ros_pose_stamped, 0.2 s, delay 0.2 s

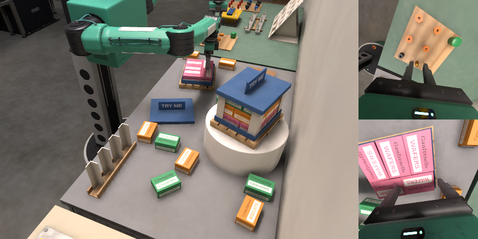R 477 192 85, -1 0 -100, -23 97 1, 103. L 398 597 141, -1 1 -100, 94 34 -1, 26. Base. Camera 813 -1029 778, -29 70 -66, 92 38 0
right_pose: {position: {x: 0.4775, y: 0.1917, z: 0.0847}, orientation: {x: 0.117, y: -0.993, z: -0.002, w: 0.004}}
right_gripper: {position: 0.1032}
left_pose: {position: {x: 0.3976, y: 0.5972, z: 0.1407}, orientation: {x: -0.575, y: -0.818, z: 0.001, w: 0.005}}
left_gripper: {position: 0.0257}
base: {forward: 0.0000, left: 0.0000, turn_left: 0.000}

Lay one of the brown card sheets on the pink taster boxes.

right_pose: {position: {x: 0.4997, y: 0.1738, z: 0.1008}, orientation: {x: 0.151, y: -0.988, z: -0.003, w: 0.000}}
left_pose: {position: {x: 0.4157, y: 0.5748, z: 0.1561}, orientation: {x: -0.578, y: -0.816, z: -0.002, w: 0.003}}
